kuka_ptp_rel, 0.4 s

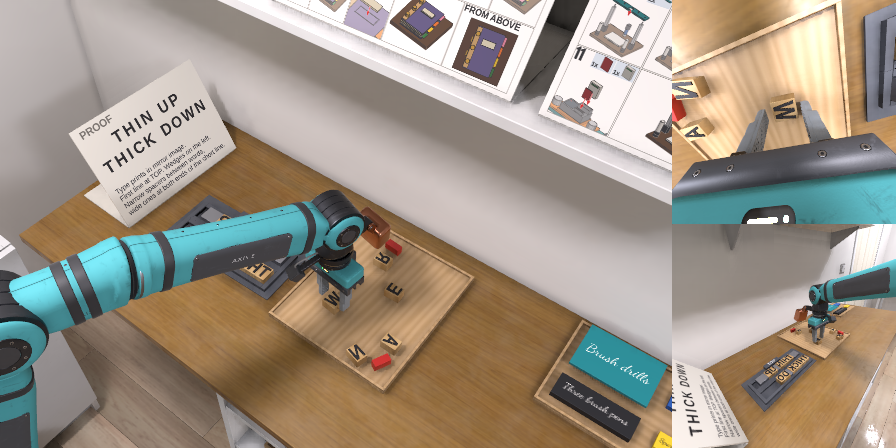R joints 26 11 95 0 74 -14, 684 -308 42, 0 0 -100, 21 98 0, 46. Base. Camera 13 -717 1137, 57 34 -75, 52 -85 1

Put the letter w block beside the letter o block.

PTP_REL {A1 0.03, A2 0.25, A3 0.60, A4 0.11, A5 -0.75, A6 0.04}
